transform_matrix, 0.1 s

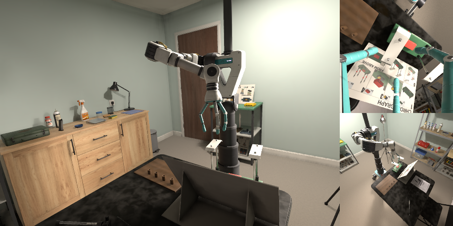R 389 92 1012, 15 11 -98, -13 99 9, 99, tips 0 -56 200, 48 28 200, -49 28 199. Camera 1170 476 1307, -74 -64 -22, -64 76 -8
matrix: -0.981 -0.127 0.145 0.389 -0.112 0.988 0.109 0.092 -0.157 0.091 -0.983 1.012; gripper: 0.099; thumb: 0.000 -0.056 0.200; index: 0.048 0.028 0.200; middle: -0.049 0.028 0.199

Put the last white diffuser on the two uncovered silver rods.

matrix: -0.945 -0.154 0.288 0.378 -0.084 0.967 0.240 0.093 -0.315 0.203 -0.927 1.029; gripper: 0.100; thumb: 0.000 -0.057 0.199; index: 0.049 0.029 0.200
